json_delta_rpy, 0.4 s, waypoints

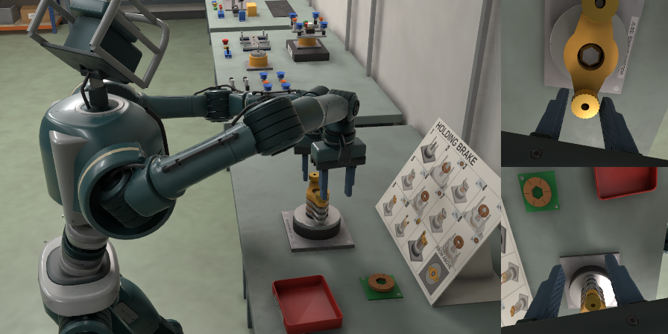R 508 -155 207, 0 1 -100, -100 7 0, 47. L 547 50 139, 1 1 -100, -95 31 -1, 37. Base. Camera -27 -1226 883, 27 85 -46, 95 -31 -1

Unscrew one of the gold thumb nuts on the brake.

{"right": {"position": {"x": -0.2, "y": -0.1, "z": 0.0}}, "left": {"position": {"x": -0.6, "y": 0.0, "z": 0.1}, "rotation": {"roll": 0.0, "pitch": 0.1, "yaw": -51.6}}, "base": {"forward": 0.0, "left": 0.4, "turn_left": 0.0}}
